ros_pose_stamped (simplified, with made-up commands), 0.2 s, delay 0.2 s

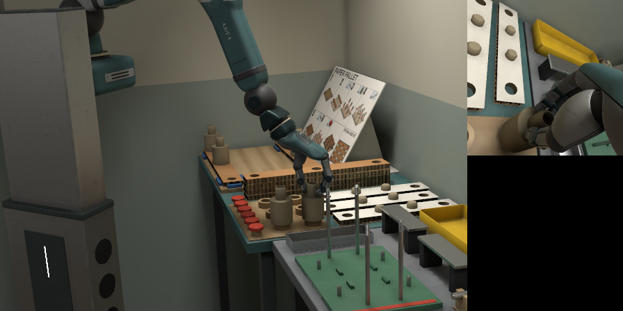R 124 -590 81, 0 0 -100, 8 -100 0, 20, tips 15 29 125, 22 64 126, 4 65 126. Base. Camera -1253 -1202 563, 83 49 -25, 50 -87 -6
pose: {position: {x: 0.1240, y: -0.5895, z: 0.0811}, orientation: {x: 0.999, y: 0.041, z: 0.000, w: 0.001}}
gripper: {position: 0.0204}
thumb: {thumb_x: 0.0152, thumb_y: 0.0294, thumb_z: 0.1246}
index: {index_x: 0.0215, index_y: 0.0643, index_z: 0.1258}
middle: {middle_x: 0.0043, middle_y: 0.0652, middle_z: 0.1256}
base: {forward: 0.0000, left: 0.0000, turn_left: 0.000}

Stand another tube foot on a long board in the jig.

pose: {position: {x: 0.1239, y: -0.5897, z: 0.0963}, orientation: {x: 0.999, y: 0.041, z: -0.001, w: 0.001}}
gripper: {position: 0.0032}
thumb: {thumb_x: 0.0160, thumb_y: 0.0435, thumb_z: 0.1199}
index: {index_x: 0.0206, index_y: 0.0541, index_z: 0.1221}
middle: {middle_x: 0.0043, middle_y: 0.0602, middle_z: 0.1230}
base: {forward: 0.0000, left: 0.0000, turn_left: -0.001}
